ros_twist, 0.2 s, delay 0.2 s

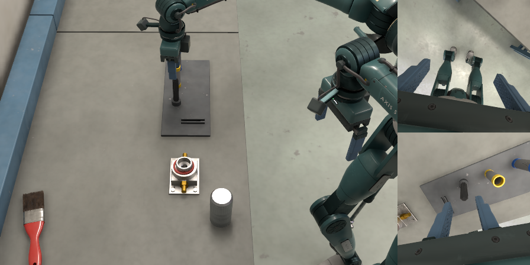R 541 -452 144, -1 0 -100, -52 -86 1, 40. L 369 49 323, 0 0 -100, 0 -100 0, 110. Camera 923 644 1191, -25 -61 -75, -92 38 0

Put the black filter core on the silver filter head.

right_twist: {linear: {x: -0.003, y: 0.000, z: -0.044}, angular: {x: 0.00, y: 0.00, z: 0.00}}
right_gripper: {position: 0.040}
left_twist: {linear: {x: 0.000, y: 0.000, z: 0.000}, angular: {x: 0.00, y: 0.00, z: 0.00}}
left_gripper: {position: 0.110}
